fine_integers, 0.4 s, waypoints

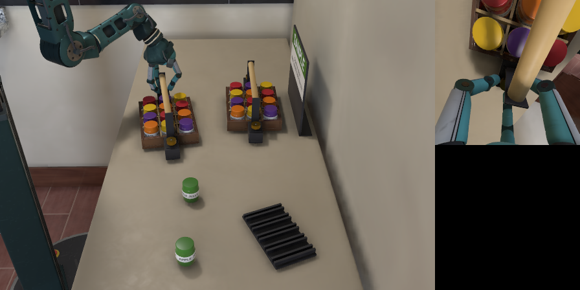R 389 120 901, 0 0 -100, -88 47 0, 29, tips 0 -25 152, 18 10 152, -20 11 152. Base. Camera -4 -1166 1632, 34 74 -59, 91 -42 -1
38897,12000,90132,16093,-26960,2,2870,0,-2465,15203,1800,1039,15217,-1951,1126,15224,0,0,0

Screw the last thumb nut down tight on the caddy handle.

38948,12069,90127,16184,-26937,-10,3184,0,-2366,15205,2100,1239,15216,-2151,1226,15224,4,0,-2
